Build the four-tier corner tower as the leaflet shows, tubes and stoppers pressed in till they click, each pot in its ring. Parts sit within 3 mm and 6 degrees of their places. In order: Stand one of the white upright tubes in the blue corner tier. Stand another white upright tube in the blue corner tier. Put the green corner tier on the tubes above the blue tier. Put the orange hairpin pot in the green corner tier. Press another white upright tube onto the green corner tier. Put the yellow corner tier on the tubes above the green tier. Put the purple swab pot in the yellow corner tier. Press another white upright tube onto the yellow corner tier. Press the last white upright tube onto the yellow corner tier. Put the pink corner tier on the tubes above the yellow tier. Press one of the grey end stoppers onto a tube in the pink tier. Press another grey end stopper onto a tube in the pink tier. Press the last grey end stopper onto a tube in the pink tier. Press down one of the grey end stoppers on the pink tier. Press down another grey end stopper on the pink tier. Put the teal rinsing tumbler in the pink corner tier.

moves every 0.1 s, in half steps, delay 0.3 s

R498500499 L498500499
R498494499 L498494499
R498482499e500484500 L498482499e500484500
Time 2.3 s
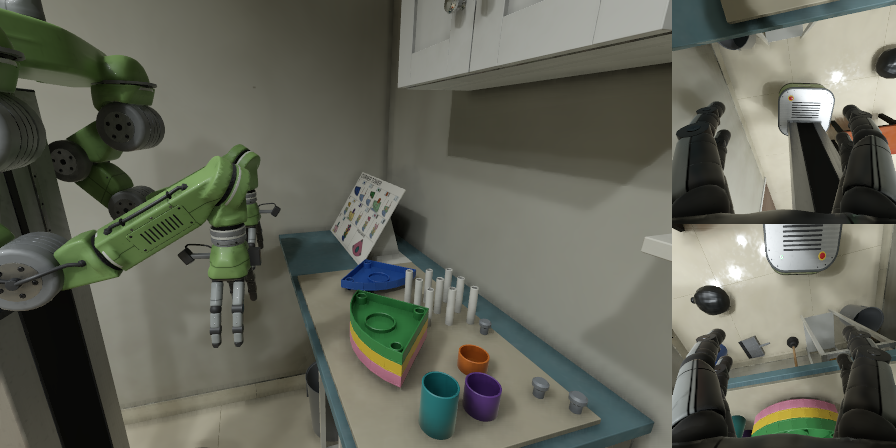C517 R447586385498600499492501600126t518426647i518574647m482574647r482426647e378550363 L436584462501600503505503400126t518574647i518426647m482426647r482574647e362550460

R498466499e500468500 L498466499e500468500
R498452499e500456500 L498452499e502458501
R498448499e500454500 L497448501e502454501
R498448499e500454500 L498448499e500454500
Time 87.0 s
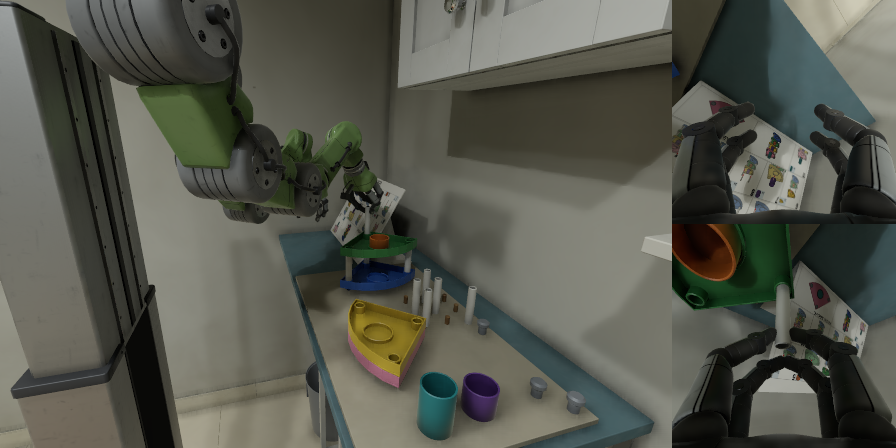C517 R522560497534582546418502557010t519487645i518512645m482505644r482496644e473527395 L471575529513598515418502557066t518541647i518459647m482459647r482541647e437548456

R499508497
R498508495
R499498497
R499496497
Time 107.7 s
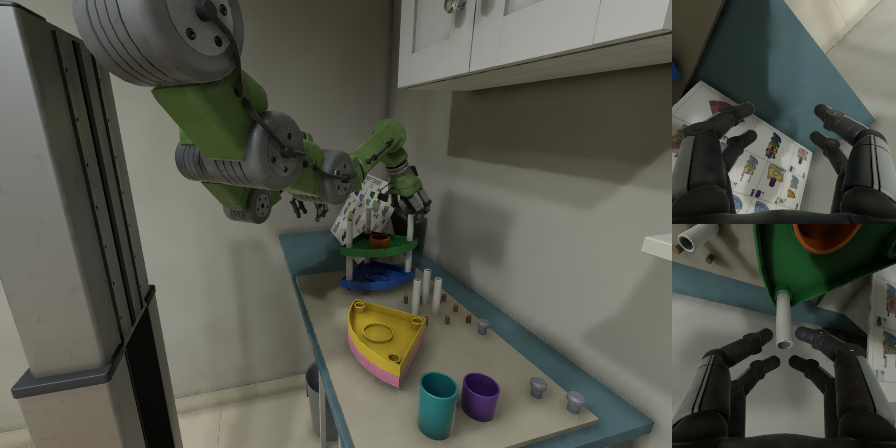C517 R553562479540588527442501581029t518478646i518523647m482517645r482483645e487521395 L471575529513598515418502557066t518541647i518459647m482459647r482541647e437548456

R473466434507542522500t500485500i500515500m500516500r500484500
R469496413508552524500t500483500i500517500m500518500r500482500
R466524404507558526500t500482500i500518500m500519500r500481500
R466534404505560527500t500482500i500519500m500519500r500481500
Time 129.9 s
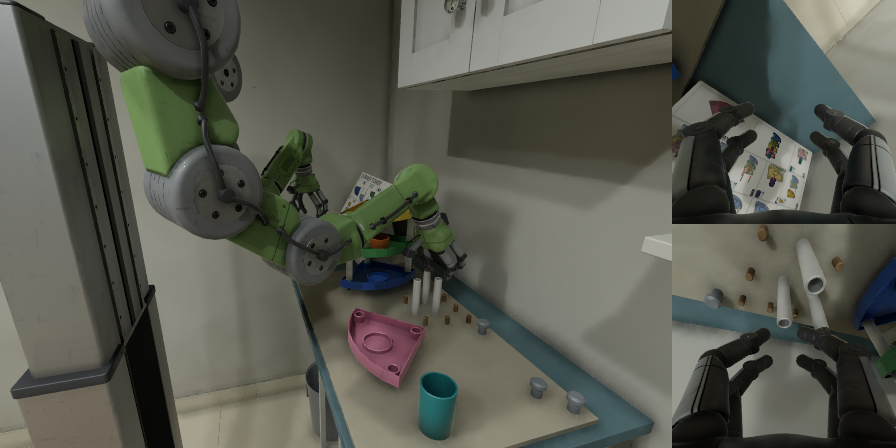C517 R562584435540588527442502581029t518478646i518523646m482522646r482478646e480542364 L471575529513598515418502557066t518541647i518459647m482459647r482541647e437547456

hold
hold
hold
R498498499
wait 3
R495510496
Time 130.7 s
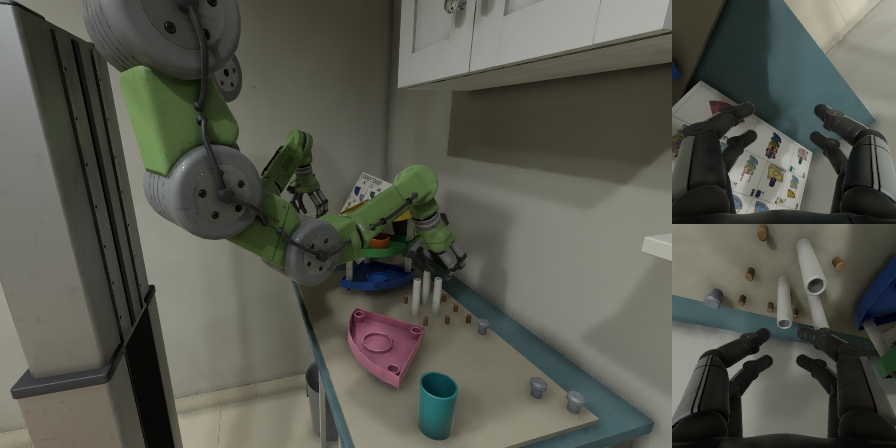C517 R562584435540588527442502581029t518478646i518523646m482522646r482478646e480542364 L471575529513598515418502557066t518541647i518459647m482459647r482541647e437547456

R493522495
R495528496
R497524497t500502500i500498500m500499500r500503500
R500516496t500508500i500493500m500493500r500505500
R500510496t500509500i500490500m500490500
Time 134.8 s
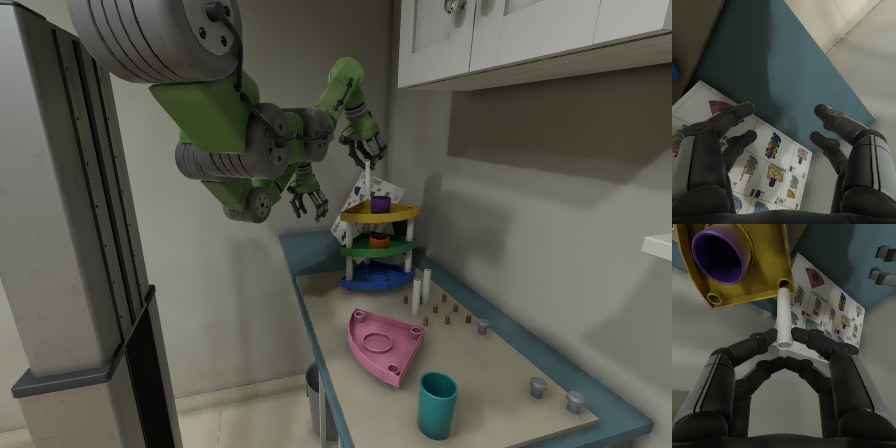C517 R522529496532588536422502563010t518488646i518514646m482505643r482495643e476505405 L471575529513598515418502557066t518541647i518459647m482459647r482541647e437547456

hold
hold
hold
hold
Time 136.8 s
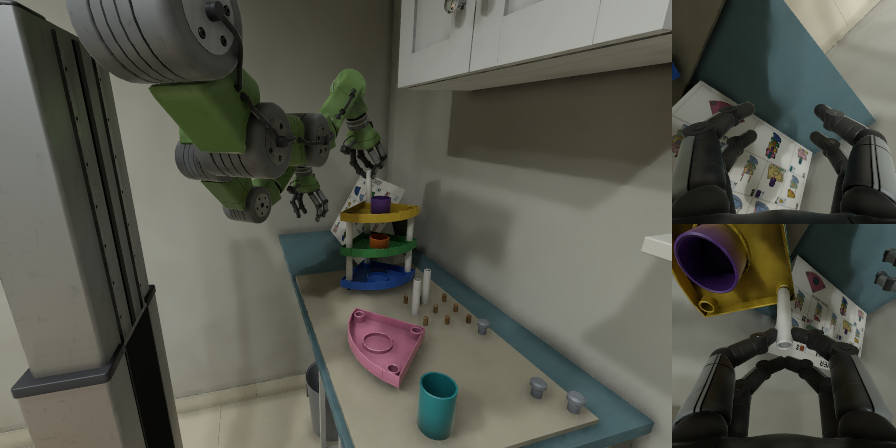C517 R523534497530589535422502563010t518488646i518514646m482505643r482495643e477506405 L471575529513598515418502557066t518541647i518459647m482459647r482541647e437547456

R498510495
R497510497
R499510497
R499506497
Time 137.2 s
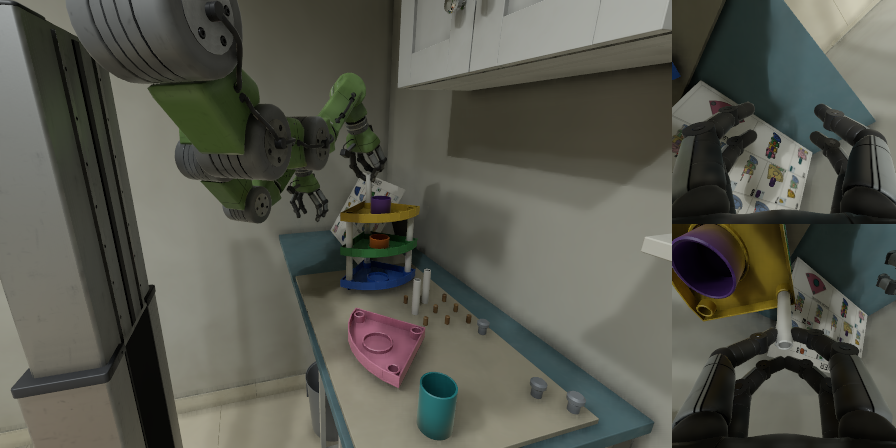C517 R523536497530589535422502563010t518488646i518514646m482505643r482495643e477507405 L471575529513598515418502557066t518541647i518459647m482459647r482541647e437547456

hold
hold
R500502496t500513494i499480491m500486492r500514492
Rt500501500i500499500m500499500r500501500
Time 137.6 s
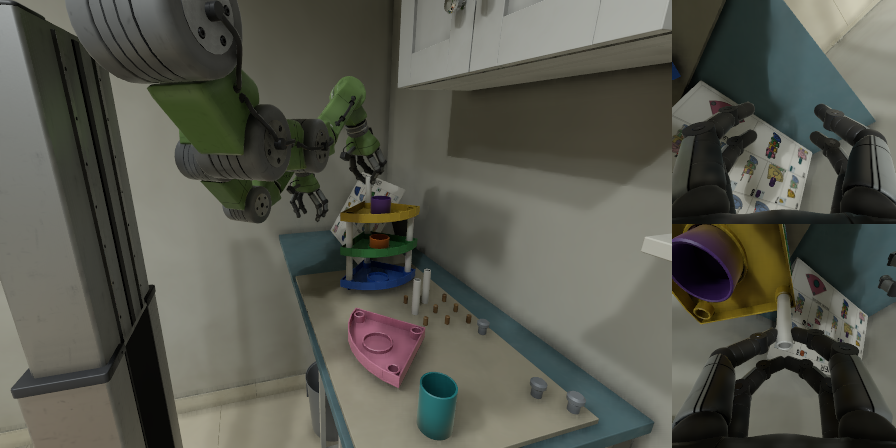C517 R523537497530589535422502563010t518488646i518514646m482505643r482495643e477508404 L471575529513598515418502557066t518541647i518459647m482459647r482541647e437547456

R500500496t500499500i500501500m500501500r500499500
Rt500499500i500501500m500501500r500499500
Rt500498500i500501500m500501500r500499500
Rt500498500i500502500m500502500r500498500
Rt500492500i500507500m500510501r500489501
R499494497i500508500m500512502r500488502
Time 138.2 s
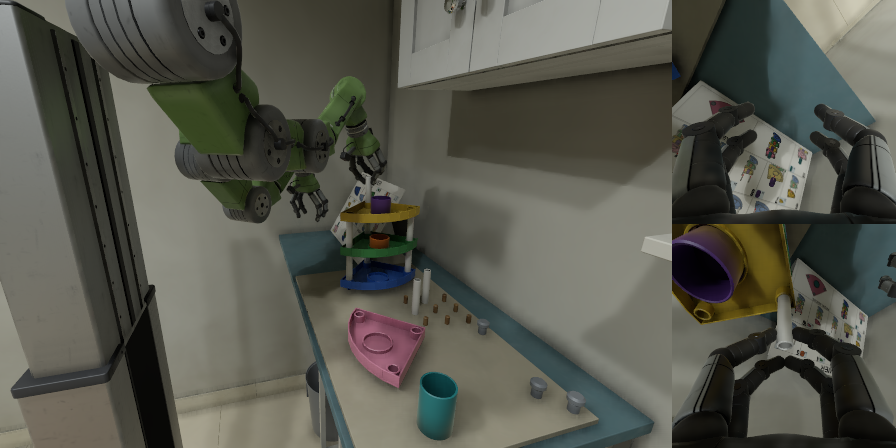C517 R523538496530589535422502563015t518486646i518517646m482508644r482493643e477508404 L471575529513598515418502557066t518541647i518459647m482459647r482541647e437547456

R497480497i500505500m500511502r500489502
R498464493i500501500m500507502r500493502
R507452477499502502500i500499500
R517452455499504504500
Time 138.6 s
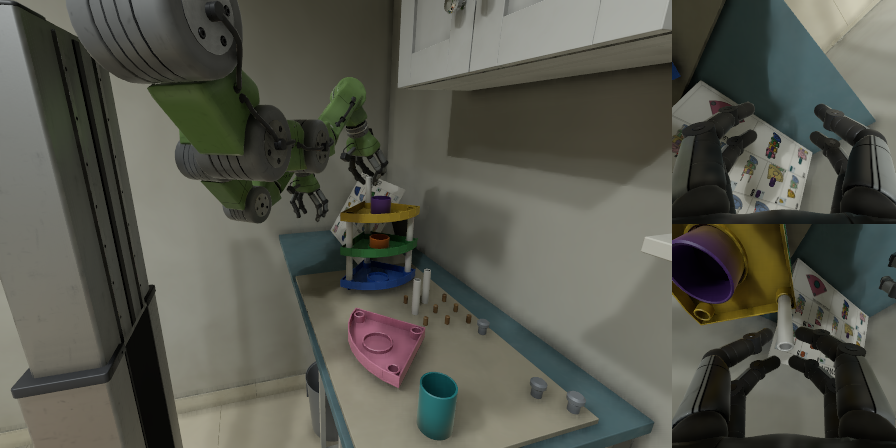C517 R523538497530589535422502563027t518479646i518522646m482515645r482485644e477508404 L471575529513598515418502557066t518541647i518459647m482459647r482541647e437547456

R529474428496506505500e516500468
R536502409494506504500m500501500r500499500
R540522400494506504500
R537532401494506504500
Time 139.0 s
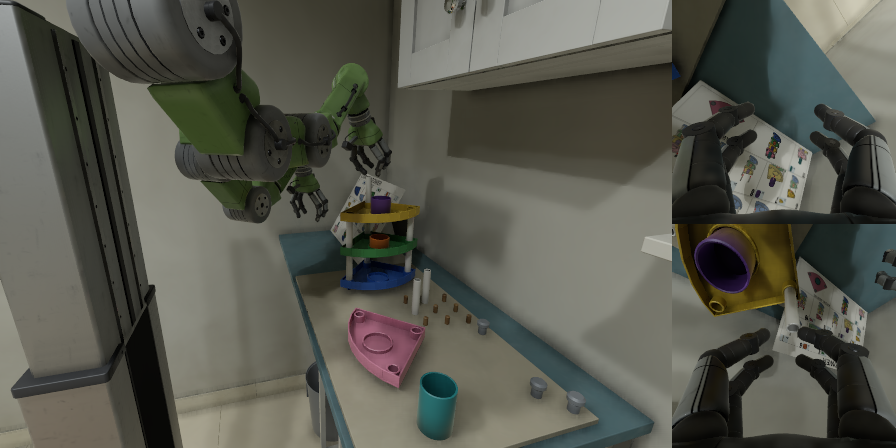C517 R525529491530589534423501564029t518478646i518523646m482522646r482479646e479506401 L471575529513598515418502557066t518541647i518459647m482459647r482541647e437547456

R536542409494506504500
R535550417493506506500
R534558421493506506500
R533562423494506504500
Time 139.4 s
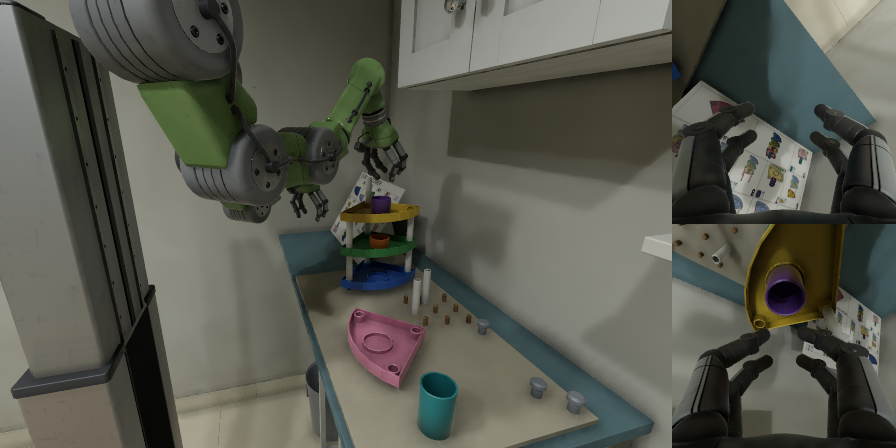C517 R532533473529591531426501567029t518478646i518523646m482522646r482478646e481513392 L471575528513598515418502557066t518541647i518459647m482459647r482541647e437547456

R531568424494506504500
R528572427494506504500
R526578431494506504500
R524584436494506504500
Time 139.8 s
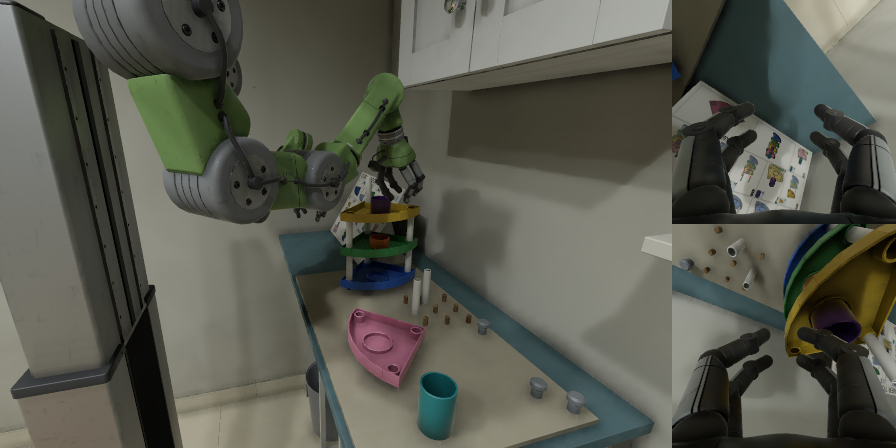C517 R540546455526593526429500570029t518478646i518523646m482522646r482478646e482524379 L471575529513598515418502557066t518541647i518459647m482459647r482541647e437547456

R524590443495506502500
R521596450497506503500
R513586464497506503500
R508574479497504503500
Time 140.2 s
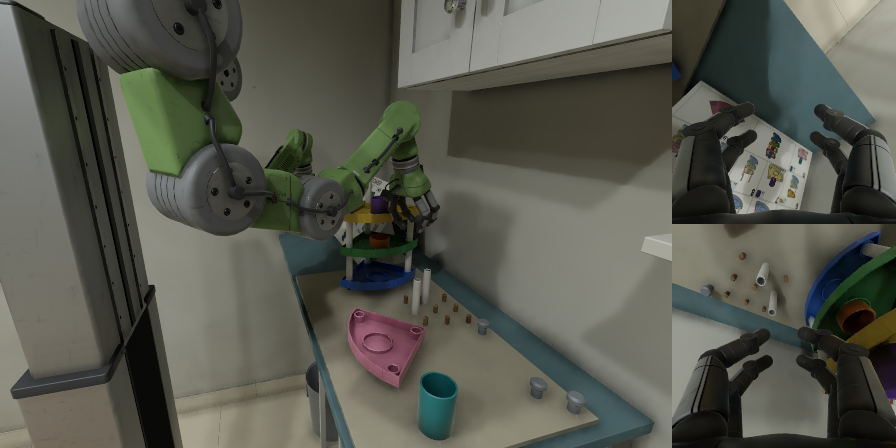C517 R546563441524595521432501573029t518478646i518523646m482522646r482478646e481532371 L471575528513598515418502557066t518541647i518459647m482459647r482541647e437547456

R502556490
R498540493
R498522495
R499510497
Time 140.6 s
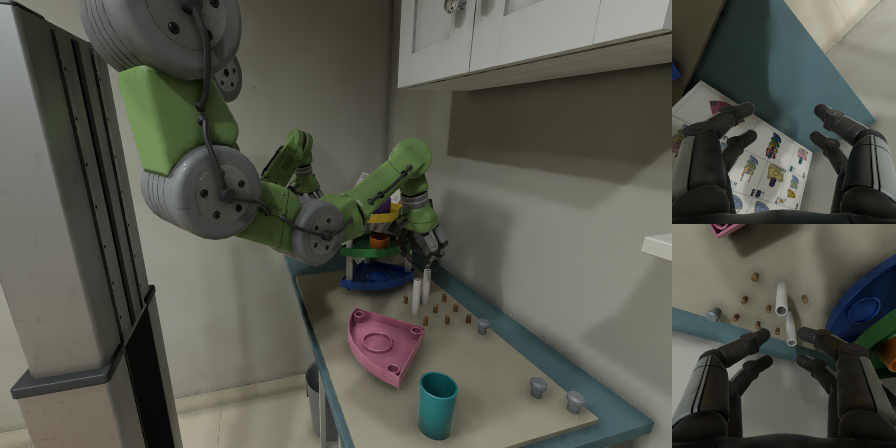C517 R549579435522596518434501575029t518478646i518523646m482522646r482478646e481537368 L471575529513598515418502557066t518541647i518459647m482459647r482541647e437547456

hold
hold
hold
hold
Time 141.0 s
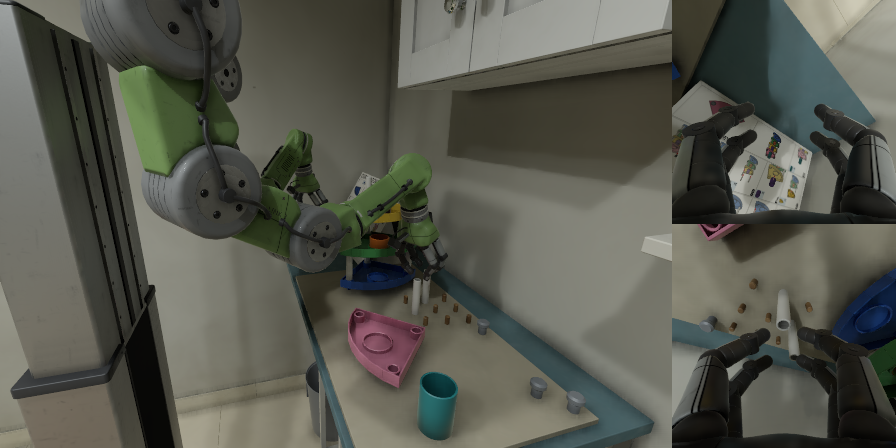C517 R549585435522596518434501575029t518478646i518523646m482522646r482478646e480539367 L471575529513598515418502557066t518541647i518459647m482459647r482541647e437547456

hold
R498498499
hold
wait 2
R497512497
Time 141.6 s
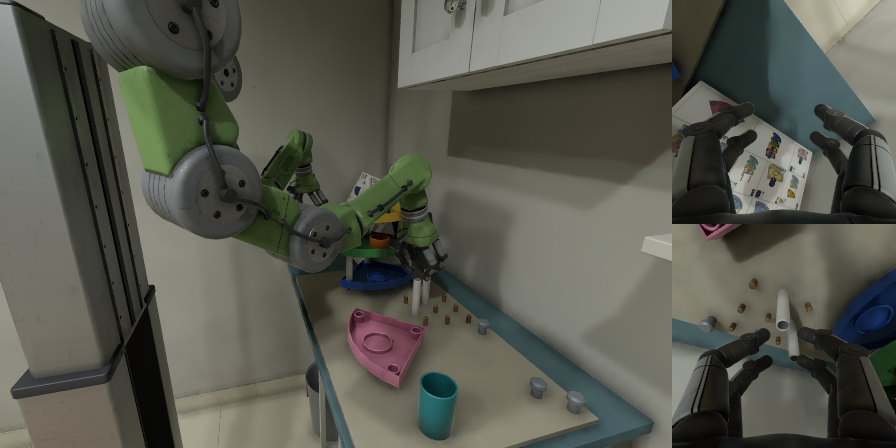C517 R549585435523596518434501575029t518478646i518523646m482522646r482478646e480539367 L471575529513598515418502557066t518541647i518459647m482459647r482541647e437547456

R496524494
R496528494
R498522495t501502500i500498500m500498500r500502500
R498516495t501507500i500493500m500492500r500508500
R500508496t500502500i500496499m500496499r500504499
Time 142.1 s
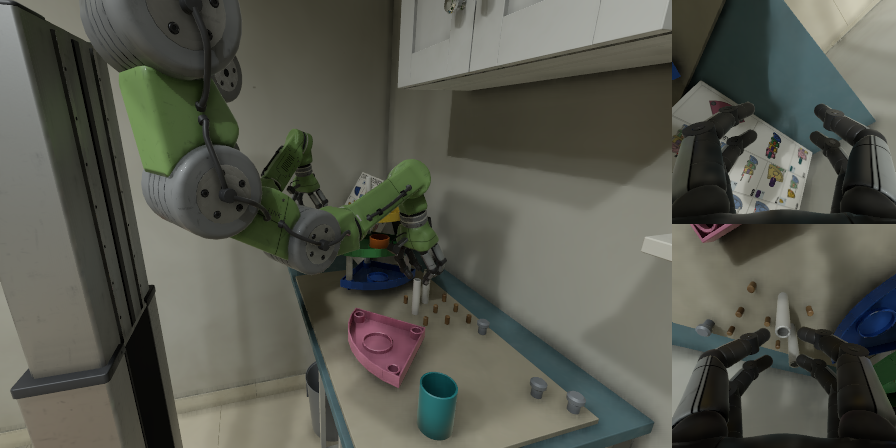C517 R548589435522596518434501575029t518478646i518523646m482522646r482478646e480540366 L471575529513598515418502557066t518541647i518459647m482459647r482541647e437547456

Rt500513495i500480492m500480492r500520492
R499500497t500503500i500497500m500497500r500503500
Rt500499501i500503502m500499502r500501502
Rt500496502i500506503m500503504r500497504
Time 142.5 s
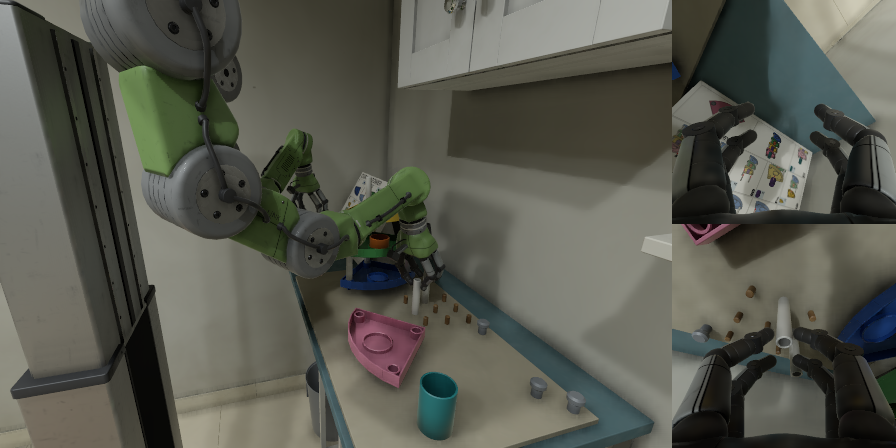C517 R548592434523596518434501575020t518482646i518518646m482517646r482483646e479540366 L471575529513598515418502557066t518541647i518459647m482459647r482541647e437547456

Rt500504499i500494499m500496499r500504499
R499496497t500519492i500473488m500476487r500524487
R499490497t500531483i500458473m500462473r500538473
R499476497t500503499i500494498m500498500r500501500
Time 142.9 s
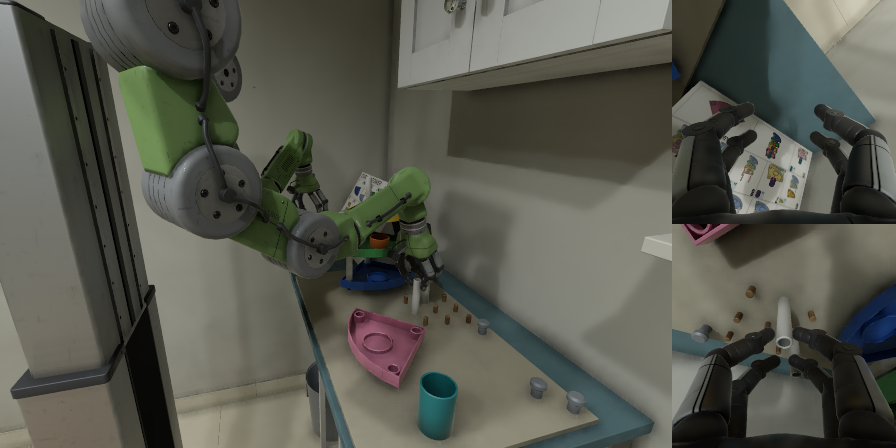C517 R548592434523596518434501575018t518483646i518517646m482511646r482489646e479541366 L471575529513598515418502557066t518541647i518459647m482459647r482541647e437547456

R496464499t500515493i500477489m500482492r500518492
R493446502t500527484i500462475m500468478r500532478
R485432507t500532480i500457469m500462470r500538470
R470418517t500531481i500458470m500463471r500537471
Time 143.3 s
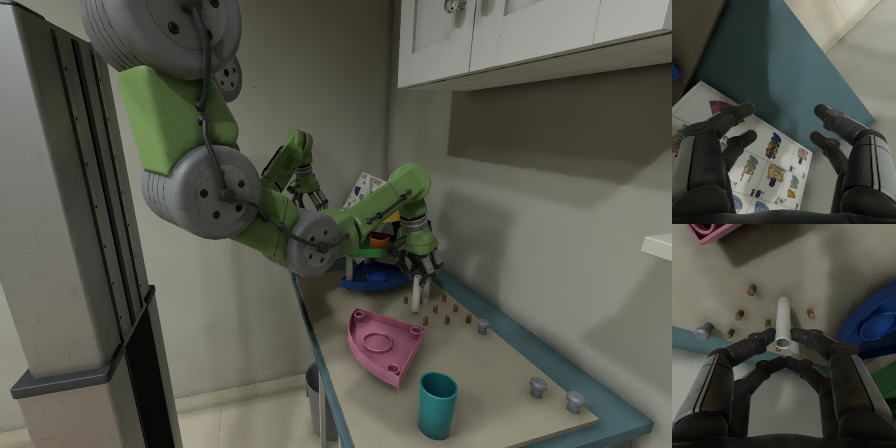C517 R549589434523596518434501575011t518486646i518513646m482506644r482494643e479540366 L471575529513598515418502557066t518541647i518459647m482459647r482541647e437547456

R457410524t500530482i500459471m500464473r500536473
R449406528t500529483i500459472r500535474
R449406528m500465473
R448404525e492452527
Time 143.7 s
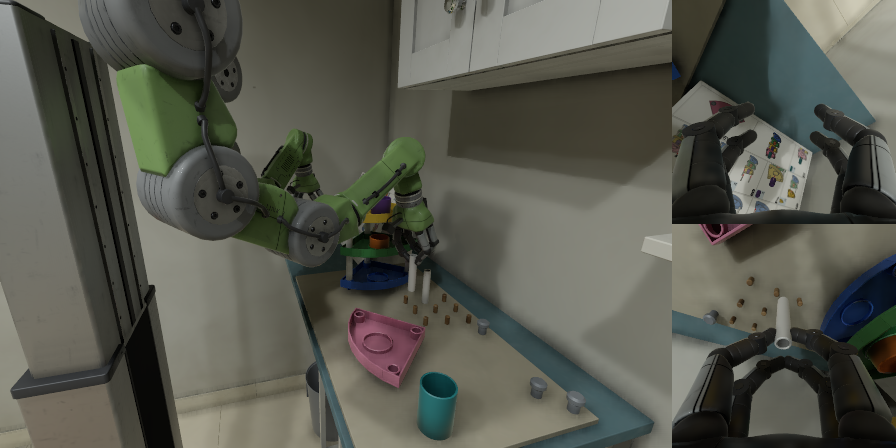C517 R543572438523596519434501575010t518487645i518513645m482505643r482496643e479536369 L471575529513598515418502557066t518541647i518459647m482459647r482541647e437547456

R446402524
R445404526
R446408531
R445410539
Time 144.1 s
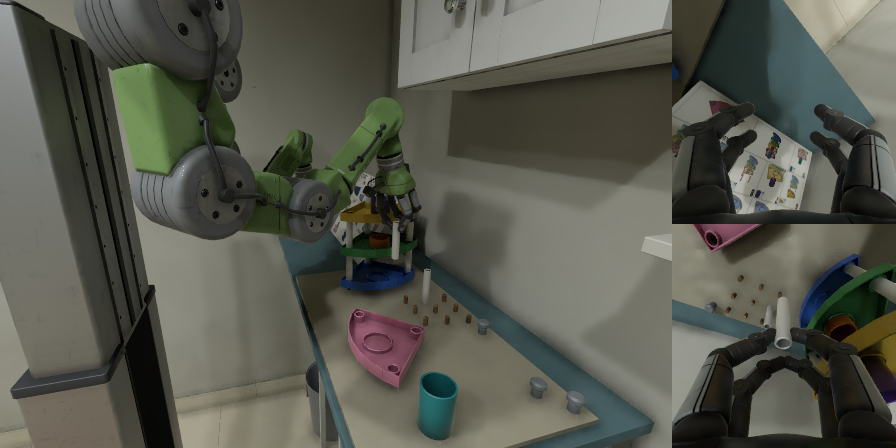C517 R534555443523596519434501575010t518487645i518513645m482505643r482496643e478530372 L471575529513598515418502557066t518541647i518459647m482459647r482541647e437547456

R446414548
R441426555
R435442559
R438470556i500460473m500465475r500534475
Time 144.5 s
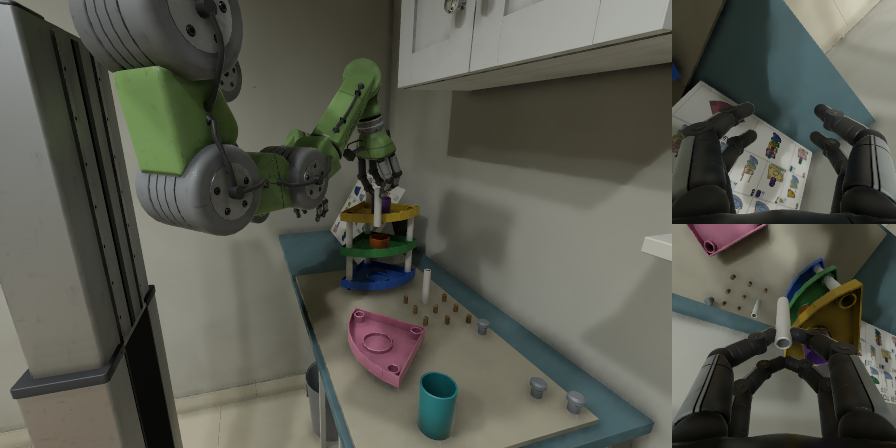C517 R522534452523596518434501575010t518487645i518513645m482505643r482496643e475515381 L471575529513598515418502557066t518541647i518459647m482459647r482541647e437547456

R450496547
R467518530
R482526513
R494524500
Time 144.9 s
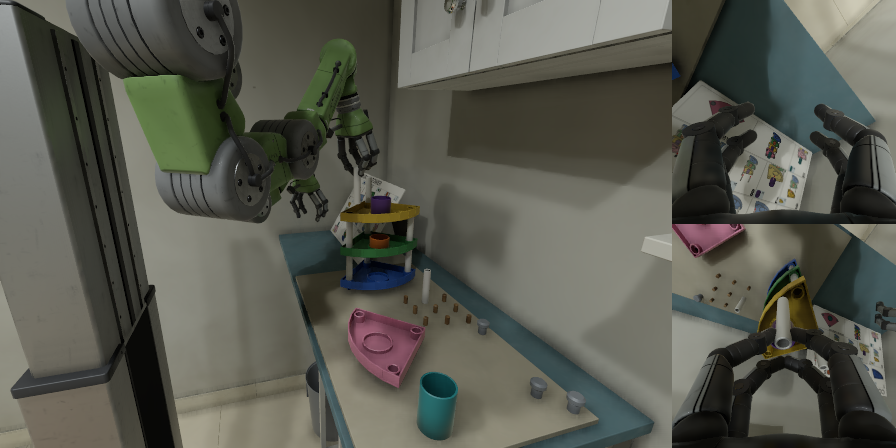C517 R510527464523596518434502575010t518487645i518513645m482505644r482496643e471508390 L471575529513598515418502557066t518541647i518459647m482459647r482541647e437547456

R498514495
hold
Rt500528484
hold
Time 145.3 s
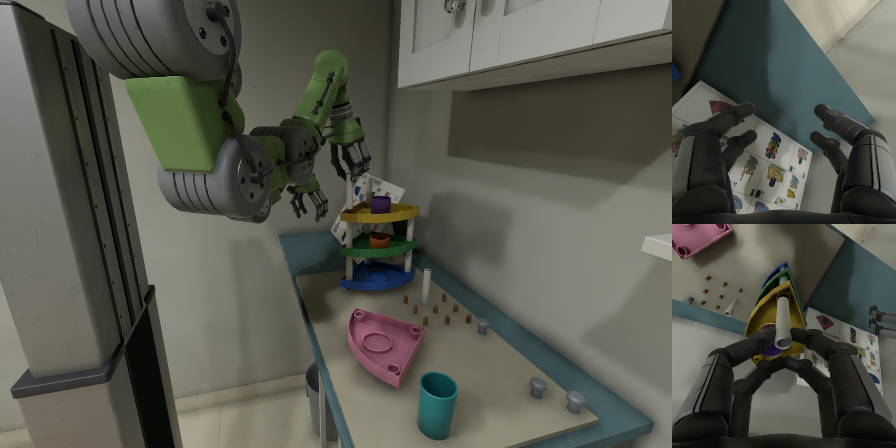C517 R508532466523596518434501575010t518487645i518513645m482505644r482496643e470511391 L471575529513598515418502557066t518541647i518459647m482459647r482541647e437547456

hold
R499500497
R501502498
R501506498
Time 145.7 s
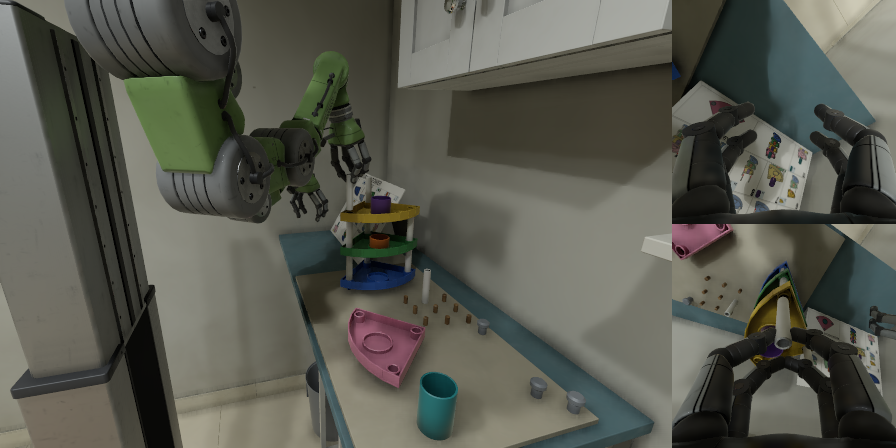C517 R508532466523596518434501575010t518487645i518513645m482505644r482496643e470512391 L471575529513598515418502557066t518541647i518459647m482459647r482541647e437547456

R501508498
R499508497
R499508497
R497508497
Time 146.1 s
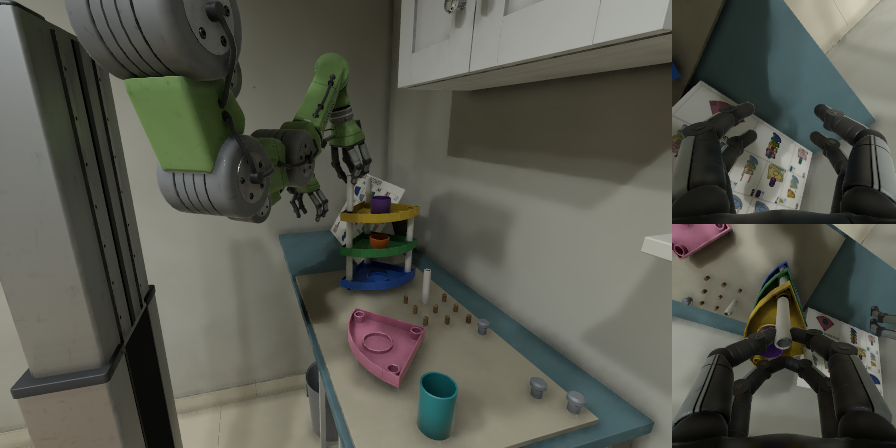C517 R508534466522596518434501575010t518487645i518513645m482505644r482496643e470513391 L471575529513598515418502557066t518541647i518459647m482459647r482541647e437547456

R497508497
R497512497
R499494497
hold
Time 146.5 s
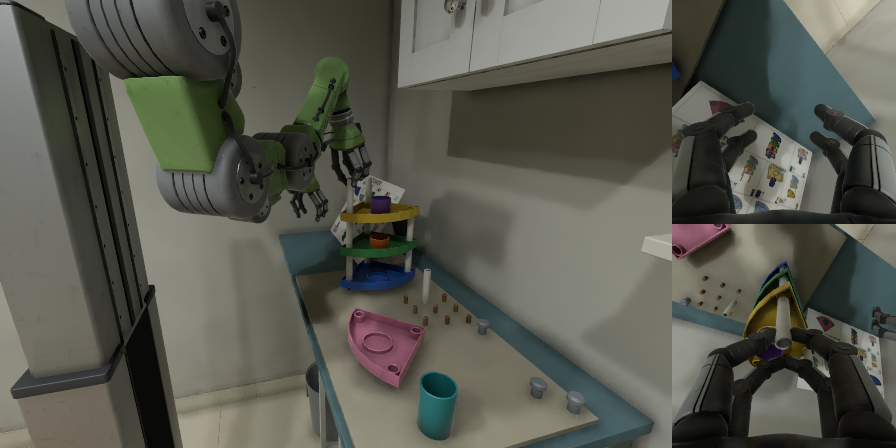C517 R508535467523596518434501575010t518487645i518513645m482505644r482496643e470513391 L471575529513598515418502557066t518541647i518459647m482459647r482541647e437547456

hold
hold
hold
hold
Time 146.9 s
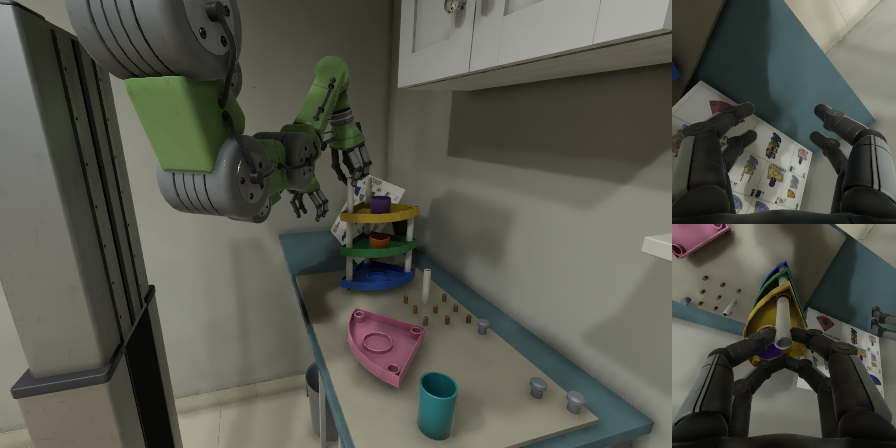C517 R508534467523596518434501575010t518487645i518513645m482505644r482496643e470513391 L471575529513598515418502557066t518541647i518459647m482459647r482541647e437547456

R500490496
R499484497
R499484497
hold
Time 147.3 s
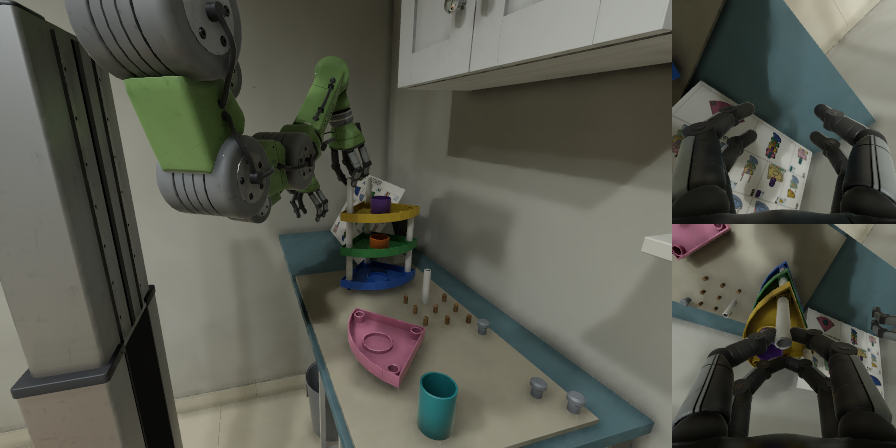C517 R508534467523596518434501575010t518487645i518513645m482505644r482496643e470513391 L471575529513598515418502557066t518541647i518459647m482459647r482541647e437547456

R499496497
hold
hold
hold
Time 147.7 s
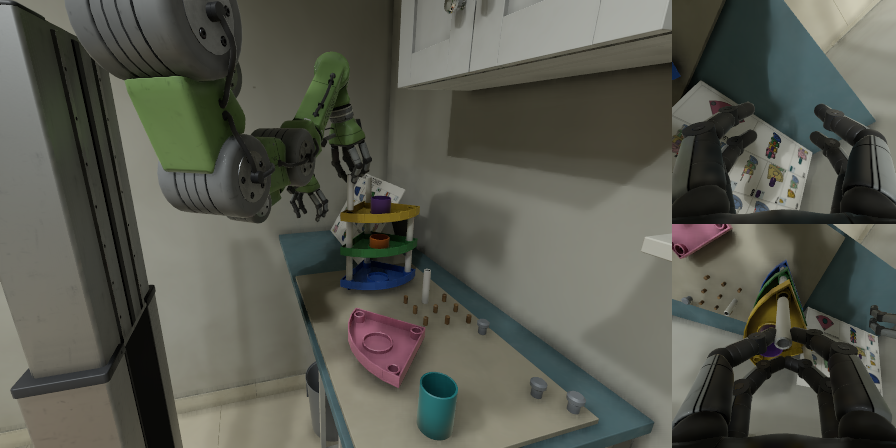C517 R508532467523596518434501575010t518487645i518513645m482505644r482496643e471512391 L471575529513598515418502557066t518541647i518459647m482459647r482541647e437547456

hold
hold
R498502495
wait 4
R497500497
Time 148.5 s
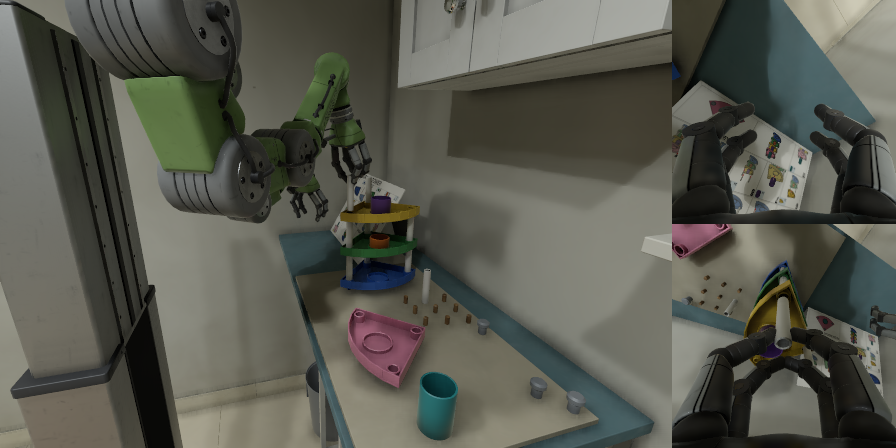C517 R508533467523596518434501575010t518487645i518513645m482505644r482496643e470512391 L471575529513598515418502557066t518541647i518459647m482459647r482541647e437547456

hold
R497502497
R499502497
R500502496
R500502496
hold
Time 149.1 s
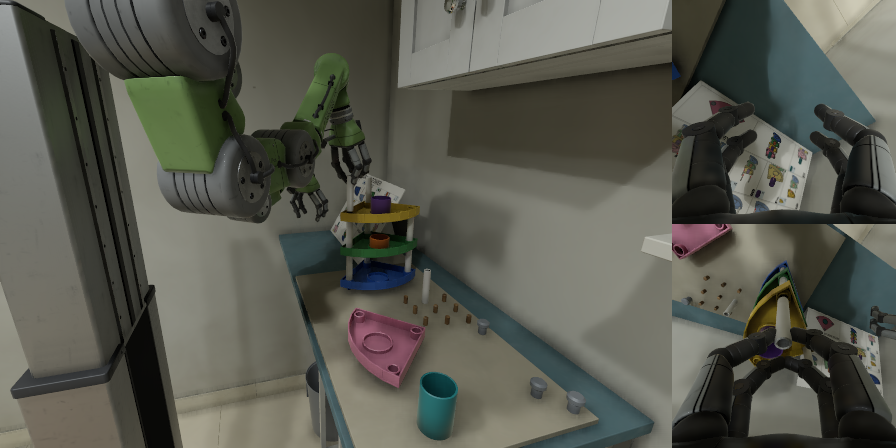C517 R508533467522596518434501575010t518487645i518513645m482505644r482496643e470513391 L471575529513598515418502557066t518541647i518459647m482459647r482541647e437547456

hold
R498500495
R498502495
R497502497
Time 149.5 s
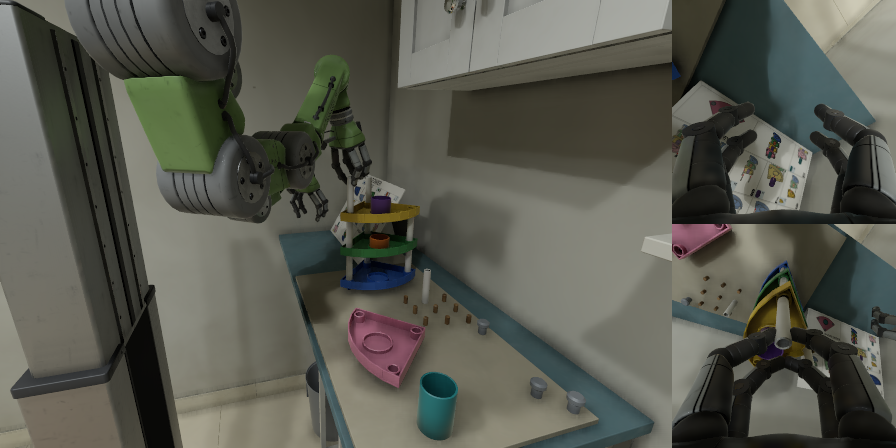C517 R508534466523596518434501575010t518487645i518513645m482505644r482496643e470513391 L471575529513598515418502557066t518541647i518459647m482459647r482541647e437547456

R497504497
R499506497
R499508497
R500508496
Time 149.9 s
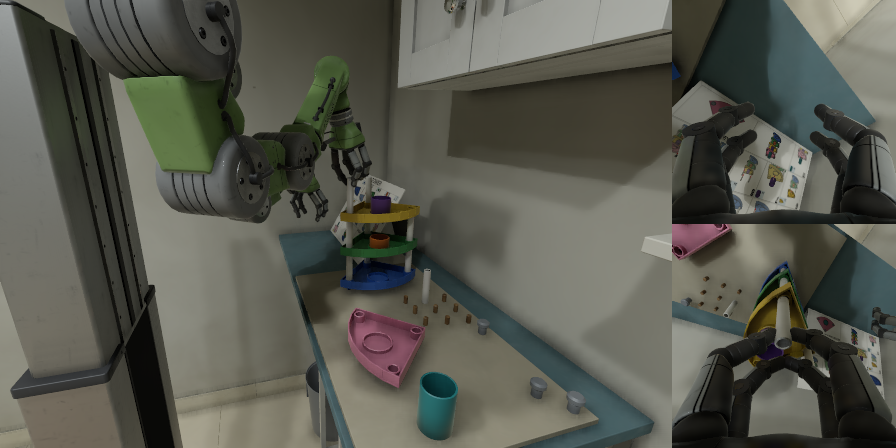C517 R508534466523596518434501575010t518487645i518513645m482505644r482496643e470513391 L471575529513598515418502557066t518541647i518459647m482459647r482541647e437547456

R500508496
R500506496
R497506497
R497508497
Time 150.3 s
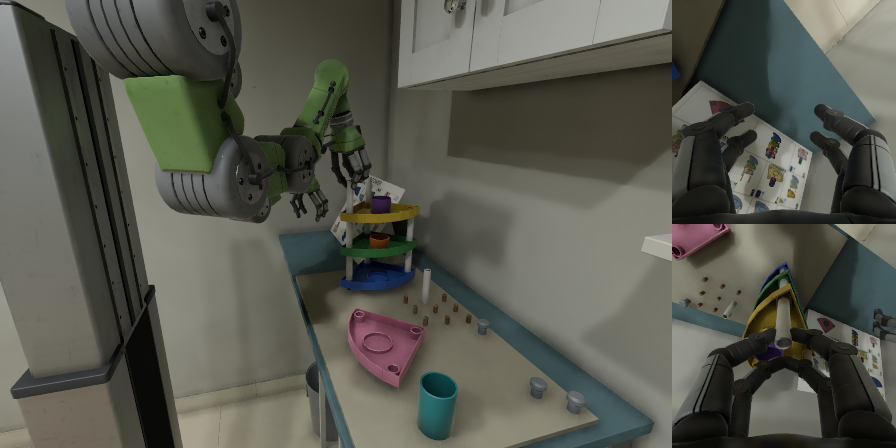C517 R508536466522596518434501575010t519487645i518513645m482505644r482496643e470515390 L471575529513598515418502557066t518541647i518459647m482459647r482541647e437547456

R497510497
R497510497
R497510497
R499498497
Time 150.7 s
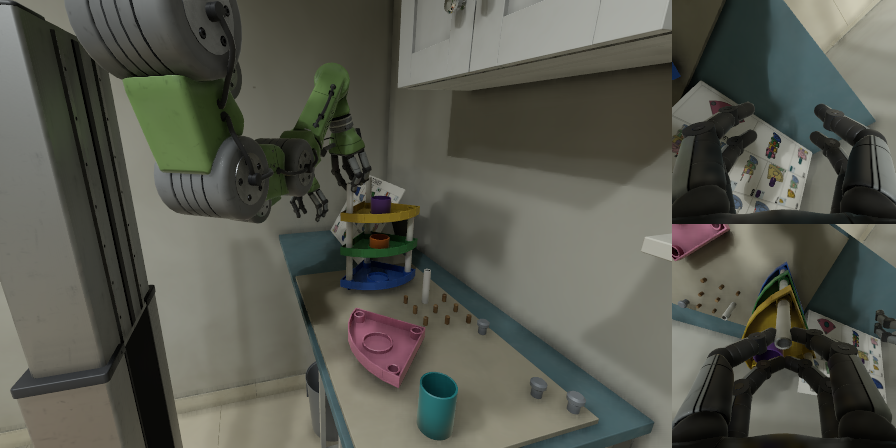C517 R508538466522596518434501575010t519487645i518513645m482505644r482496643e470516390 L471575529513598515418502557066t518541647i518459647m482459647r482541647e437547456

R499494497
hold
R499496497
hold
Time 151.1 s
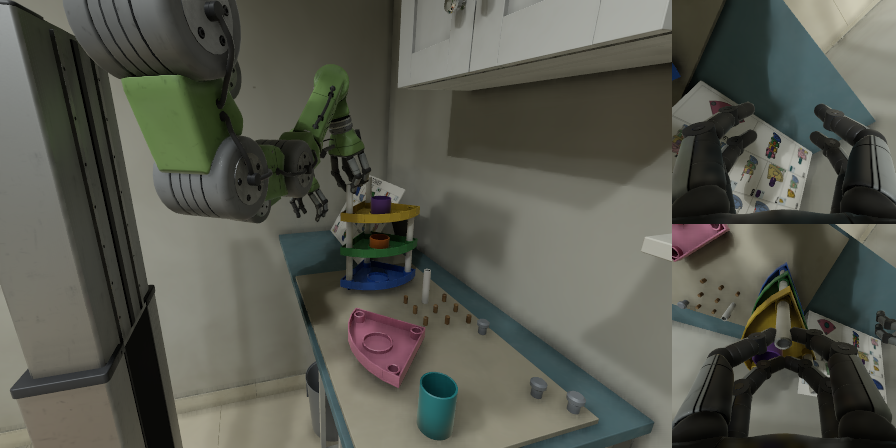C517 R508538466522596518434501575010t518487645i518513645m482505644r482496643e470516390 L471575528513598515418502557066t518541647i518459647m482459647r482541647e437547456

hold
R498496495t500524487i500464477m500470479r500530479
Rt500511496i500483493m500486493r500514493
R499498497t500499500i500500501m500500501r500500501
Ri500501500m500501500r500499500
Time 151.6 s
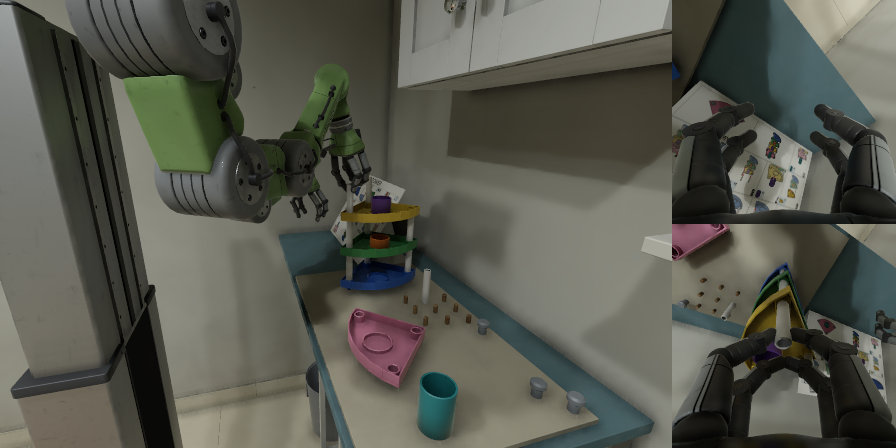C517 R508538466523596518434501575010t518487645i518513645m482505644r482496643e470516390 L471575529513598515418502557066t518541647i518459647m482459647r482541647e437547456

Rt500499499i500501499m500501499r500499499
Rt500499499i500501499m500501499r500499499
Rt500496500i500504500m500504500r500496500
R500494496t500492501i500507501m500512502r500488502
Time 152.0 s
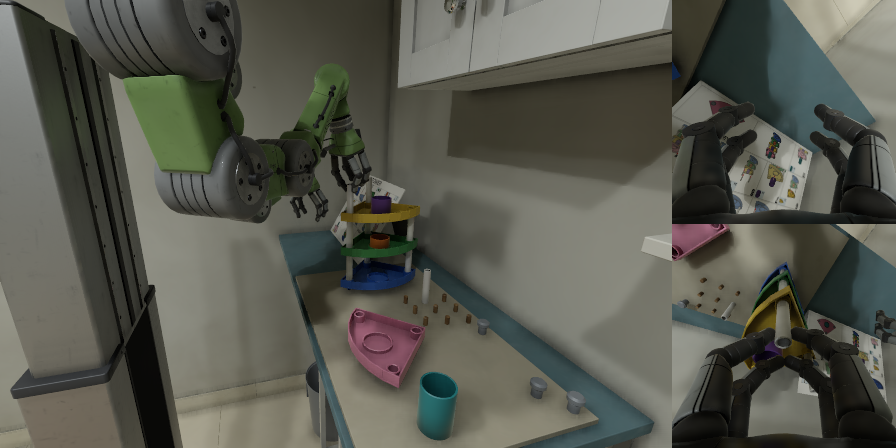C517 R508538466523596518434501575015t518484645i518515646m482507644r482493644e470516390 L471575529513598515418502557066t518541647i518459647m482459647r482541647e437547456

R498480495m500512502r500487502
R500464494t500497501m500510502
R516456480501502496500m500506501r500494501
R535458464505504493500
R558484449508504490500
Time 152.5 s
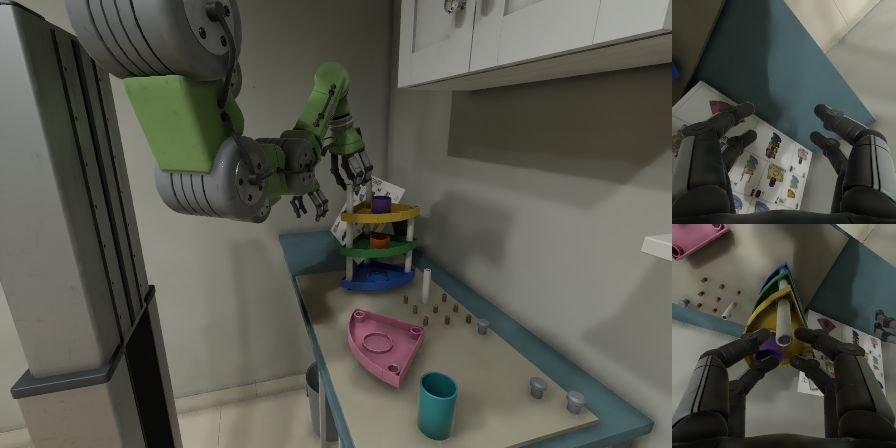C517 R508537466522596518434501575027t518477646i518521646m482516646r482484645e470515390 L471575529513598515418502557066t518541647i518459647m482459647r482541647e437547456

R575512443509502488500
R581538445509502488500
R578550452509504486500r500499500
R575560460509504486500
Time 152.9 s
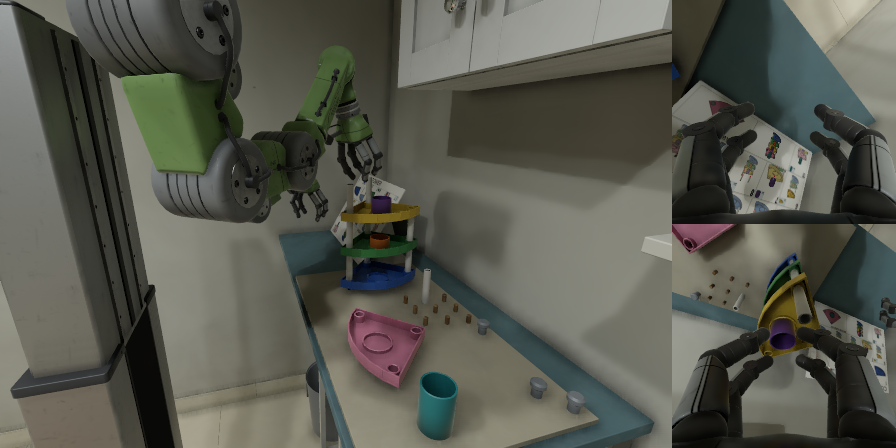C517 R515530460527594521436501577029t518477646i518522647m482522647r482478646e472514387 L471575529513598515418502557066t518541647i518459647m482459647r482541647e437547456

R572560467509504486500
R570564473509504486500
R567572476510504485500
R563582481510504485500
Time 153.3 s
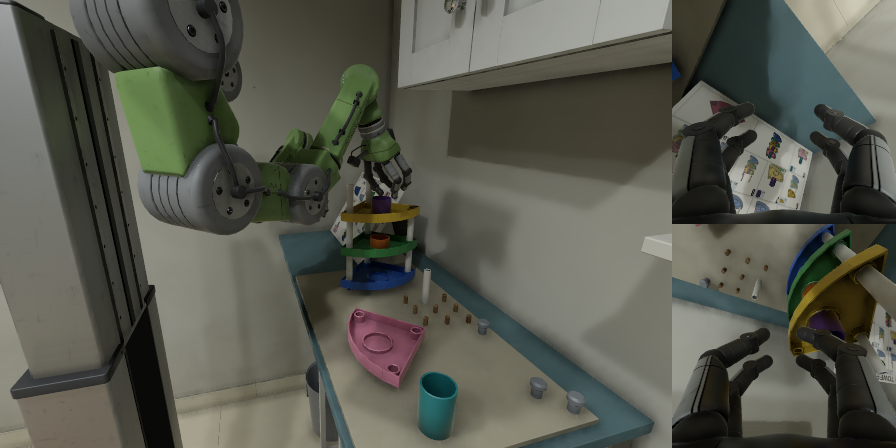C517 R532539451535590526437502578029t518477646i518522647m482522647r482478646e476526378 L471575528513598515418502557066t518541647i518459647m482459647r482541647e437547456

R557590485512504485500
R548596492511504487500
R539600500511502487500
R529588502509502486500
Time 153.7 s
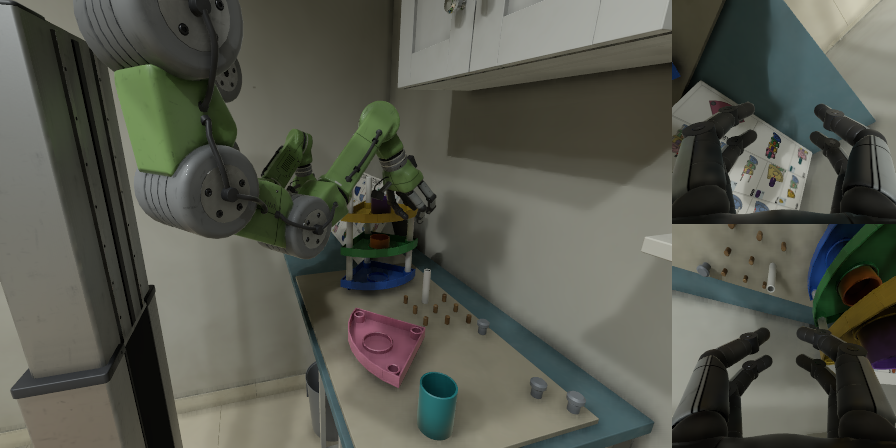C517 R549556446545583531440503580029t518477646i518522647m482522647r482477646e476539369 L471575529513598515418502557066t518541647i518459647m482459647r482541647e437547456

R517574500508502490500
R508554501
R504538501503500497500
R501522503
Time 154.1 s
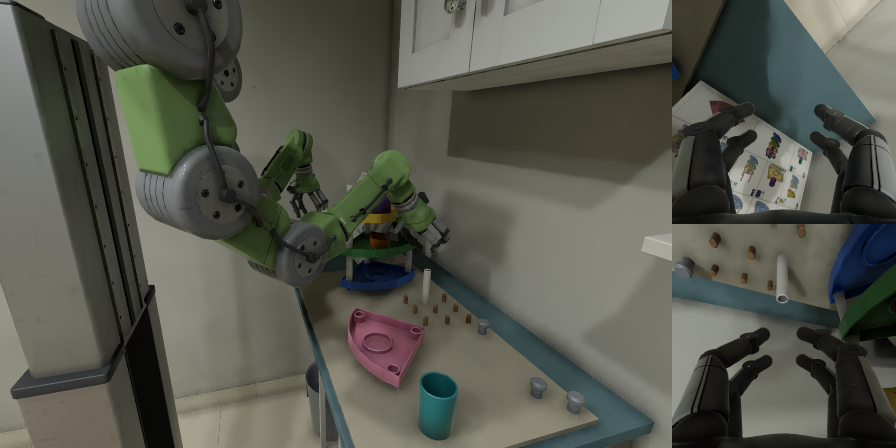C517 R556574446552578535442502581029t518477646i518522647m482522647r482477646e474544365 L471575529513598515418502557066t518541647i518459647m482459647r482541647e437547456

R500512500
hold
hold
hold
